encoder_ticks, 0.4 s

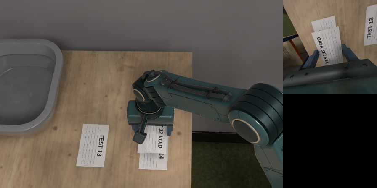R joints -5 31 102 0 47 50, 460 38 51, 0 0 -100, 70 71 0, 75. Camera 101 293 977, 43 -28 -86, -65 -75 -8
1995,2397,3210,2045,2585,2613,75

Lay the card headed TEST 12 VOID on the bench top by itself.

2031,2435,3131,2046,2624,2577,73
